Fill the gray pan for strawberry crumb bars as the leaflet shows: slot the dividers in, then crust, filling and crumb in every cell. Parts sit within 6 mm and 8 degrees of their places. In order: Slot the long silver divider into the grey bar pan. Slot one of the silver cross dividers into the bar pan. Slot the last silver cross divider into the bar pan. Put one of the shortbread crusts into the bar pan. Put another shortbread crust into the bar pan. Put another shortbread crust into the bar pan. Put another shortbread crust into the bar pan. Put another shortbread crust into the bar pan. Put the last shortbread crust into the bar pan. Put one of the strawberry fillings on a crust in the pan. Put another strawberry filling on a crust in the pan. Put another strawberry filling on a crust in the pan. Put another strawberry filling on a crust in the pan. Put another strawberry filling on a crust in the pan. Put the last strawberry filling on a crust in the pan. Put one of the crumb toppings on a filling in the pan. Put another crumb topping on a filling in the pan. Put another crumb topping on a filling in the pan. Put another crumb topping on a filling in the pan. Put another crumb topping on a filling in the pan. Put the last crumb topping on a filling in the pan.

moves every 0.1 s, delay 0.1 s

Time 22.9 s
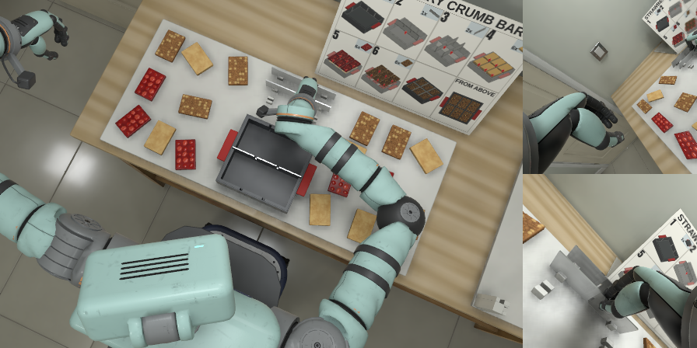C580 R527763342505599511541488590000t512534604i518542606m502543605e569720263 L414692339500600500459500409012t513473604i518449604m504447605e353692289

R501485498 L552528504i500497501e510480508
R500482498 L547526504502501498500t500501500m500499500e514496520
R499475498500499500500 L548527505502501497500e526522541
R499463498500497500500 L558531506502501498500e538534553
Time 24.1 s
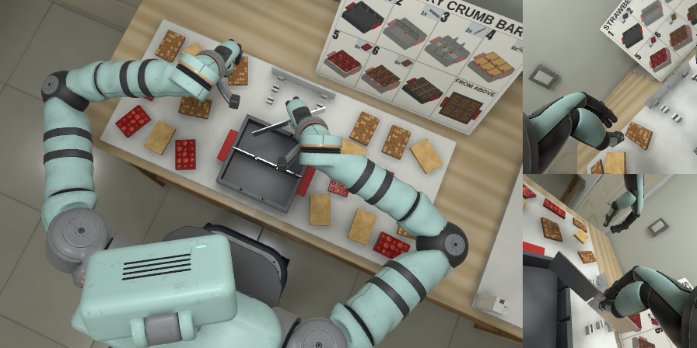C580 R518744318504599516455487588000t512534604i518542606m503543605e586712247 L491736349503600507459508409017t513476604i518446605m504446605e409717325

R486499462501460497500 L563536506503500498500
R487499463502461498500 L561535506503500498500
R489499468502467499500 L552530505503501498500
R491499477502476499500 L537522503
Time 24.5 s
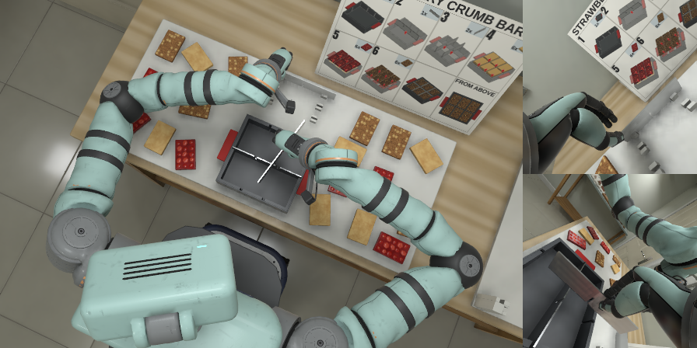C580 R513744303498598521415488551000t512534604i518542606m503543605e591712239 L517751352504599510458511410017t513476604i518446605m504446605e432725323

R493499486501485500500 L520513501
L506505500
hold
L498499500
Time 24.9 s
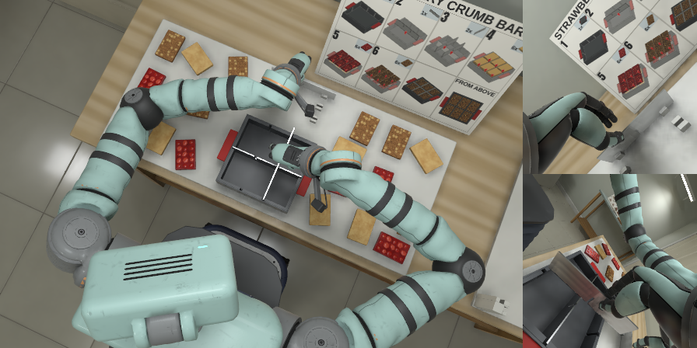C580 R512744300495598521409487539000t512534604i518542606m503543605e591713238 L523755353505599511458512410017t513476604i518446605m504446605e437726321

hold
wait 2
R498499499 L498498499
L498497499
R498499499500500499500
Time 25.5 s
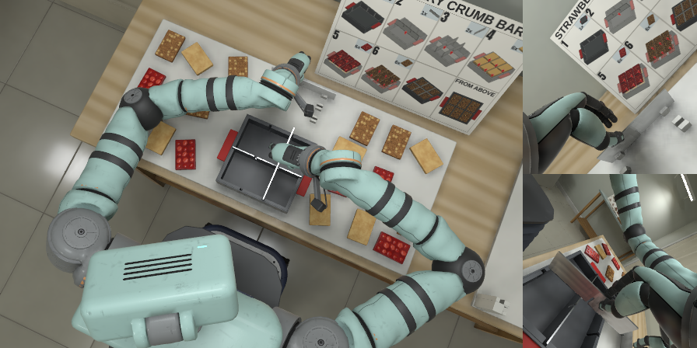C580 R511744300495598521409487539000t512534604i518542606m503543605e591713239 L523755353505599511458512410017t513476604i518446605m504446605e437726321

hold
hold
R499503500499501500500
R499507500
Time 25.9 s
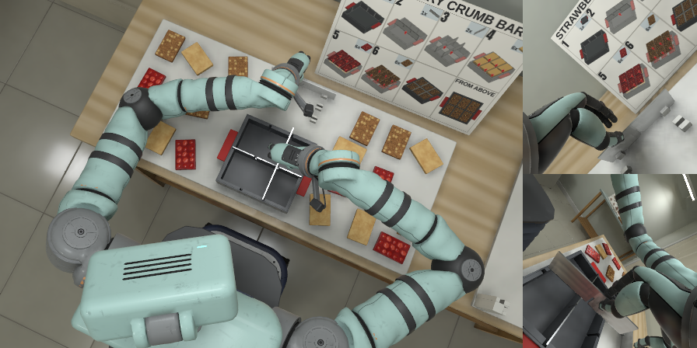C580 R511745300496598520409488540000t512534604i518542606m503543605e591713239 L523755353505599511458512410017t513476604i518446605m504446605e437726321

R499507499
R499504499
R499501499500501499500
hold
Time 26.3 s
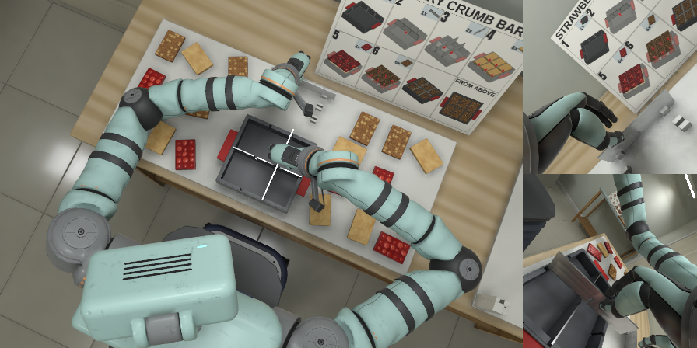C580 R511747300496598520409488540000t512534604i518542606m503543605e591715239 L523755353505599511458512410017t513476604i518446605m504446605e437726321

R498499499500500500500
hold
hold
R499500499
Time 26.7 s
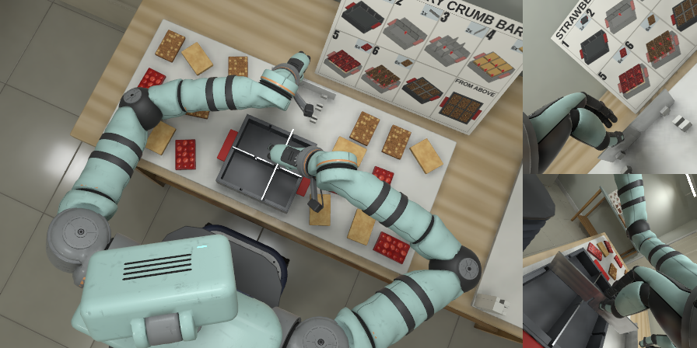C580 R511748300497598520409489541000t512534604i518542606m503543605e591715239 L523755353505599511458512410017t513476604i518446605m504446605e437726321

R499502500499499501500
R499506500
R499508499
hold
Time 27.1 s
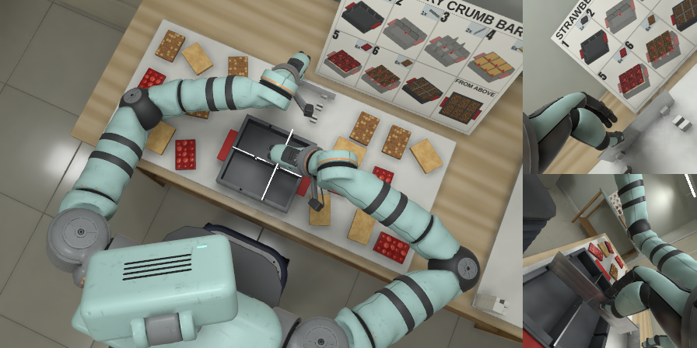C580 R511750300496598519409488540000t512534604i518542606m503543605e591717239 L523755353505599511458512410017t513476604i518446605m504446605e437726321

R499500499
hold
hold
R500501500497500501500
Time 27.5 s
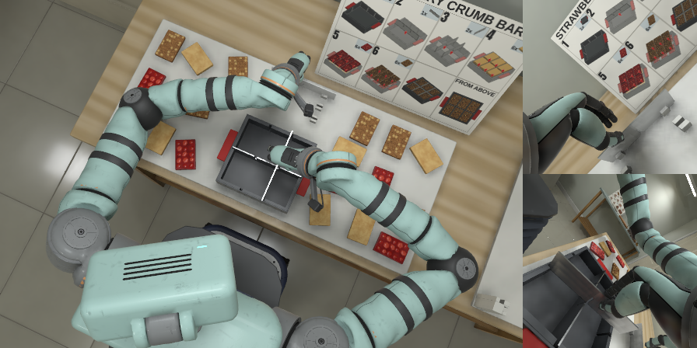C580 R511751300496598519409488540000t512534604i518542606m503543605e591717239 L523755353505599511458512410017t513476604i518446605m504446605e437726321

R501503501494500502500
R500504502493500503500
R500505502493500503500t505535480i497474485m501486492
R500506502493500503500
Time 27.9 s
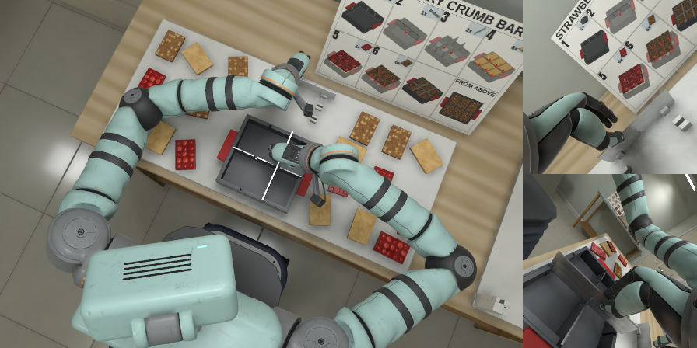C580 R512754301491599508410489541000t512533604i518542605m504543605e590718240 L523755353505599511458512410017t513476604i518446605m504446605e437726321

R500505501494500502500
R500503500496500501500
R500501500498500501500
hold
